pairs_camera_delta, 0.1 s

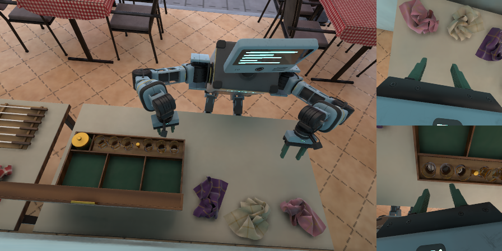R -104 25 925, -6 50 87, -97 18 -17, 50. L 455 136 879, -10 82 57, -99 -12 0, 60. Base. Camera 1022, 6 -50 -86

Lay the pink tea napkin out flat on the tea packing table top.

R: position x=-1 y=+1 z=+1 | L: position x=-1 y=+0 z=+0 | base forward=+1 left=+24 turn_left=+0.0
